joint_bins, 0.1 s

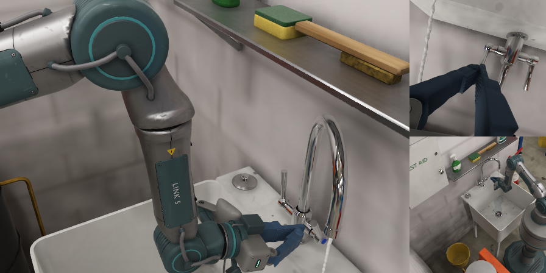R joints 12 70 107 -4 -72 0, 719 -124 972, 96 -13 -26, 13 99 0, 0. Torso joints 380. Camera 282 -552 1576, 40 74 -54, 88 -48 0

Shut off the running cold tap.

128 128 128 128 128 128 1 128
